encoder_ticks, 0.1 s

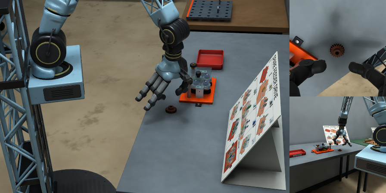R joints 0 22 -28 127 24 42 114, 500 -177 69, -5 13 -99, -94 -33 0, 45, tips 0 -35 158, 30 118 162, 0 33 160, -30 122 159. Torso joints 472. Camera 207 -1664 949, 11 86 -50, 99 -16 -5
2053,2302,1725,3492,2320,2521,3346,45,0,-35,158,30,118,162,0,33,160,-30,122,159,472

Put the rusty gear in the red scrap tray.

2055,2306,1727,3493,2324,2518,3342,44,0,-35,158,30,124,156,0,33,160,-30,125,157,472
